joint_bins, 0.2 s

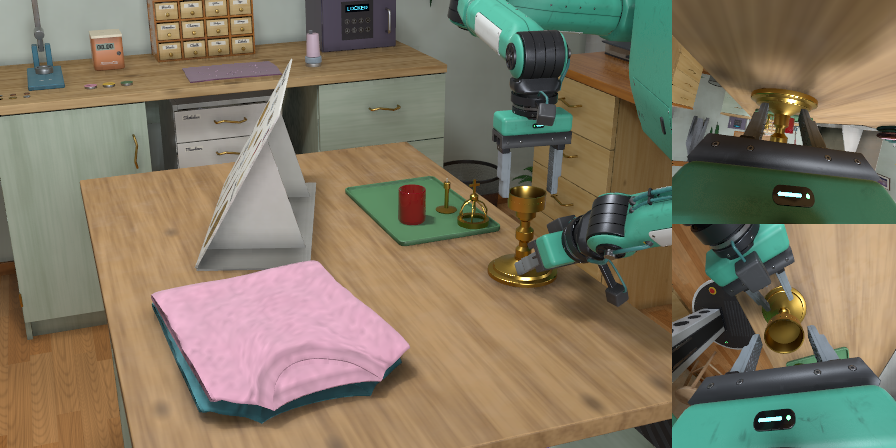R joints 98 -17 -92 84 -82 86 -1, 397 253 152, 0 0 -100, 98 21 0, 68. L joints 74 94 -110 134 111 -19 -56, 381 282 33, 36 -71 -61, 89 45 0, 45. Torso joints 570. Camera 639 1604 646, 4 -92 -38, -100 -4 -2

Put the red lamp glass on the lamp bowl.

133 132 135 128 132 135 105 158 128 128 128 128 127 128 129 104 128
